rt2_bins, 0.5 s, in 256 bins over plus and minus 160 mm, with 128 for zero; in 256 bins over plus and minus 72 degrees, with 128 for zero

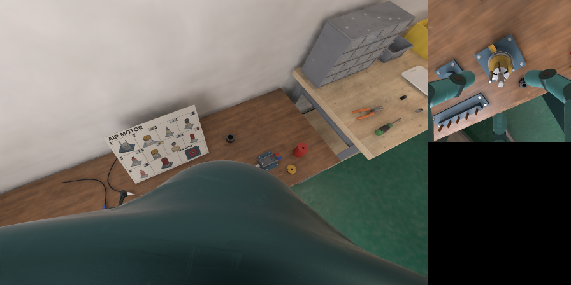R 75 350 150, 0 0 -100, -44 -90 0, 69, tips 0 -42 152, 37 22 152, -36 21 152. Base. Camera 91 9 948, 44 6 -90, 14 -99 0

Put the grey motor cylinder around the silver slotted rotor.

0 130 127 131 128 128 126 133 128 128 128 128 128 128 128 128 128 128 128 128
